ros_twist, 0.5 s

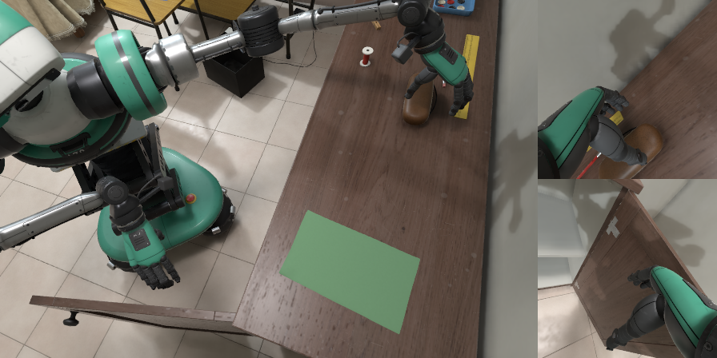R 463 91 703, 0 0 -100, 100 0 0, 96, tips 15 -12 123, 21 106 124, 4 106 125, -13 107 122, -28 104 102. L 461 789 870, 0 1 -100, -83 -56 0, 85, tips 15 5 124, 21 -95 126, 4 -95 126, -15 -97 122, -27 -95 107. Camera 780 285 1454, -46 14 -88, 42 90 -8

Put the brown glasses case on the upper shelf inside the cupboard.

right_twist: {linear: {x: 0.000, y: 0.000, z: 0.000}, angular: {x: 0.00, y: 0.00, z: 0.00}}
right_gripper: {position: 0.096}
right_thumb: {thumb_x: 0.000, thumb_y: 0.000, thumb_z: 0.000}
right_index: {index_x: 0.000, index_y: 0.000, index_z: 0.000}
right_middle: {middle_x: 0.000, middle_y: 0.000, middle_z: 0.000}
right_ring: {ring_x: 0.000, ring_y: 0.000, ring_z: 0.000}
right_little: {little_x: 0.000, little_y: 0.000, little_z: 0.000}
left_twist: {linear: {x: -0.075, y: 0.035, z: -0.004}, angular: {x: 0.00, y: -0.01, z: 0.03}}
left_gripper: {position: 0.090}
left_thumb: {thumb_x: 0.000, thumb_y: 0.000, thumb_z: 0.000}
left_index: {index_x: 0.000, index_y: 0.000, index_z: 0.000}
left_middle: {middle_x: 0.000, middle_y: -0.007, middle_z: -0.003}
left_ring: {ring_x: 0.001, ring_y: -0.005, ring_z: -0.001}
left_little: {little_x: 0.000, little_y: 0.000, little_z: 0.000}
